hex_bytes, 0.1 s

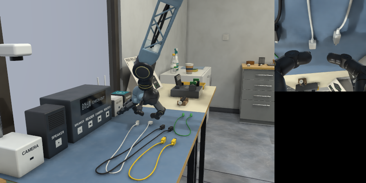R 39 340 1047, 5 88 48, -94 -13 33, 30, tips 0 -29 157, 30 125 157, 0 24 160, -30 121 161. Camera 382, 0 21 98, 100 1 0

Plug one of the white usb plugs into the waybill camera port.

8097CD82681F7FE7EED8680080E7F98007DE8158007DB7F38007E9815
